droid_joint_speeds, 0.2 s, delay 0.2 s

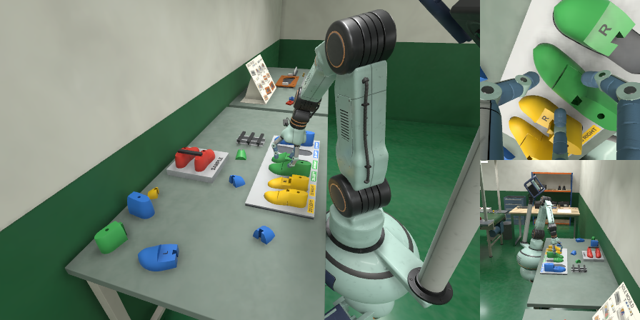R joints 96 1 135 31 45 95, 2 -339 78, 15 -11 -98, -82 54 -19, 59, tips 0 -37 147, 33 19 147, -32 19 147. Torso joints 120. Base. Camera 425 396 598, -25 -81 -54, -95 30 -1

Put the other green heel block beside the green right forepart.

[-0.41, -0.03, -0.14, -0.14, 0.03, -0.93, 0.58, 0.000, 0.000, 0.000, 0.000, 0.000, 0.000, -0.006, 0.001, 0.000, 0.000, 0.000, 0.000, 0.00]
